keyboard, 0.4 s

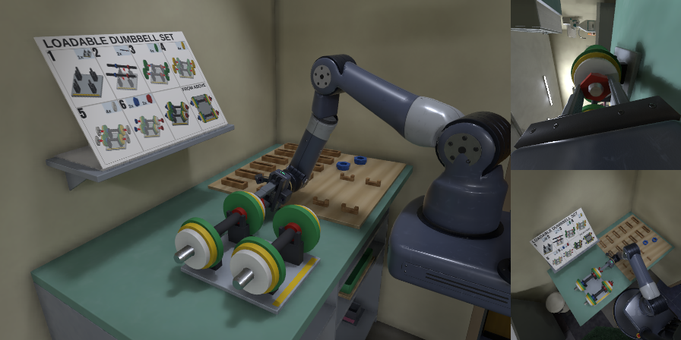R -12 432 848, -57 0 -82, -27 94 18, 46. Base. Camera 517, -1 37 93, 100 3 0

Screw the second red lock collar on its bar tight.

> d1 f1 k16 l22 x10
